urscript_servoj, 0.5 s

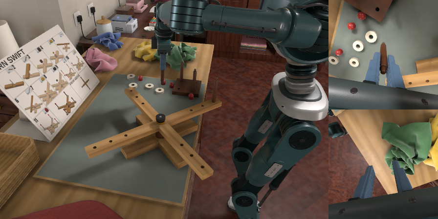R joints 88 67 -79 110 92 -98 147, 422 -319 249, 0 0 -100, 97 -24 0, 34. L joints 98 15 -108 88 -83 70 -94, 478 10 165, 6 -7 -100, -25 96 -8, 13. Torso joints 479. Base. Camera 272 927 645, 17 -79 -59, -98 -21 0
servoj([1.5298, 1.1669, -1.3802, 1.9144, 1.6033, -1.7178, 2.5609]) # right
rq_move(177) # right
servoj([1.7098, 0.2634, -1.8864, 1.5403, -1.4553, 1.2147, -1.6366]) # left
rq_move(226) # left
set_torso([0.479])
set_base([0.000, 0.000, 0.0000])

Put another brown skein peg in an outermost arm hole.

servoj([1.5283, 1.1670, -1.3813, 1.9141, 1.6018, -1.7163, 2.5602]) # right
servoj([1.7079, 0.4641, -1.8402, 1.3953, -1.4222, 1.1833, -1.9588]) # left
rq_move(254) # left
set_base([0.000, 0.000, 0.0002])
